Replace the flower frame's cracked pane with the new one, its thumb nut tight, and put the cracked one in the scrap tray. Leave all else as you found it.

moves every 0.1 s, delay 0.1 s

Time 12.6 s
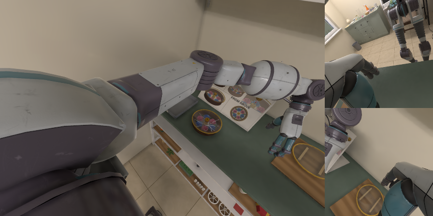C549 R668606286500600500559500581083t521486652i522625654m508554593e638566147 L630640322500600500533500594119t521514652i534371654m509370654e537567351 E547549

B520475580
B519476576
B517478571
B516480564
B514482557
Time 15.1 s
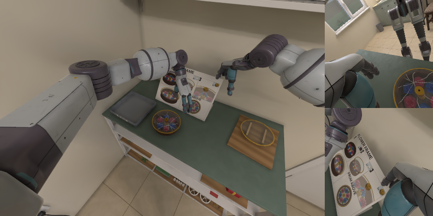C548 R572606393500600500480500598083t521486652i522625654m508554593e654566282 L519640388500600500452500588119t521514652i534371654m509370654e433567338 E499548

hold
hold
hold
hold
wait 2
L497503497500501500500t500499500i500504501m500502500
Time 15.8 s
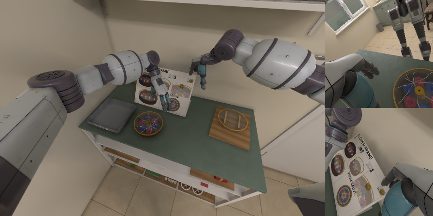C548 R547606401500600500466500594083t521486652i522625654m508554593e645567304 L496640389500600500440500580119t521514652i534371654m509370654e418567327 E491548

L492506494500502500500t500495501i500508501m500505500
L485511489500504500500t500492501i500510501m500508500
L480514484500506500500t500490501i500511500m500510500
L475519480500508500500t500490501i500510500m500511500
L472521478500509500500t500489500i500510500m500511500e475506490
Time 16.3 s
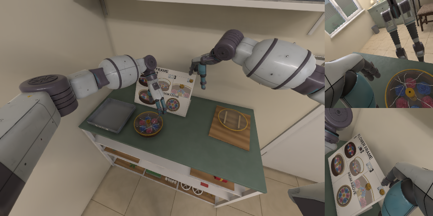C548 R547606401500600500466500594083t521486652i522625654m508554593e645567304 L489645384500600500446500584102t522504653i533384655m509380654e412570325 E491548

L473520479499508500500t500489500i500510500m500511500e477505490
L477516483499506500500t500489500i500511500m500511500e481505491
L484512487500505500500t500490500i500510500m500511500
L490508492500503500500t500490500i500510500m500511500
L496504496t500490500i500505500m500511500
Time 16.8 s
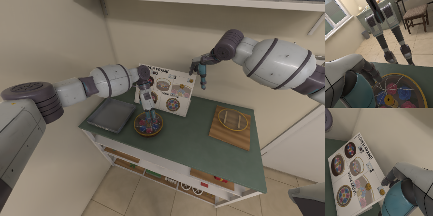C548 R548606401500600500466500594083t521486652i522625654m508554593e645567304 L478654375500600501456499590069t522488653i533400655m509397654e401573320 E491548

Lt500491500i500505500m500505500
L500500500t500498500m500504500
Lt500498500
L500500500i500502500
L500504500t500499500i500502500
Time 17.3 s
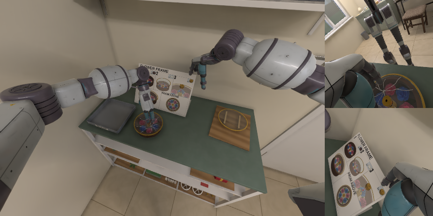C548 R548606401500600500466500594083t521486652i522625654m508554593e645567304 L477655374500600500457500590053t522480653i533406655m509406654e400573319 E491548

L500510500t500497500i500502500m500503500
L500516500500501500500t500495499i500503499
L501520500t501486498i500507499m500506499
L500519501t500498500i501500500m500501500
L500516500i500498500e506505500
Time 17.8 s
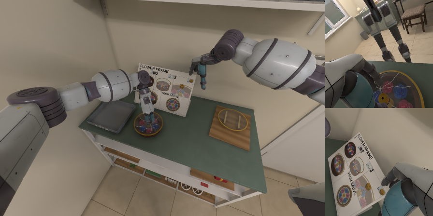C548 R547606401500600500466500594083t521486652i522625654m508554593e645567304 L477662374500600500457500590039t522471652i533412654m509411654e402577319 E491548

L500513500e505502501
L500510500e504503500
L500508499e502505500
L500503500t500501500
Lm500499500
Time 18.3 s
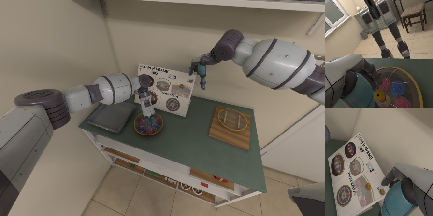C548 R547606402500600500466500594083t521486652i522625654m508554593e645567305 L477667375500600500457500590045t522475653i533409654m509409654e404579319 E491548

hold
Li500500501
hold
Lt500498500m501501500
L499502501t500495500i500503500m500505500
L499500501t500491500i500507500m500508500
Lt500489500i500510500m500511500
L498500501t500489500i500512500m500510500
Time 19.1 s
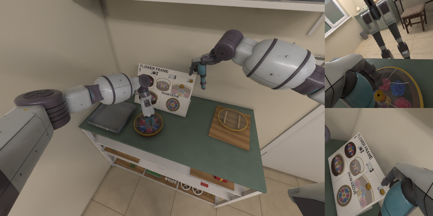C548 R547606402500600500466500594083t521486652i522625654m508554593e645567304 L477667374500600500457500590035t522469653i533413655m509415654e404579319 E491548

Lt500497499i500503499m500502499
Lt501491497i500503498m500502498
Lt502484495i499504498m500505497
Lt502486496m500505498
Lt501486496i499504499m499505498
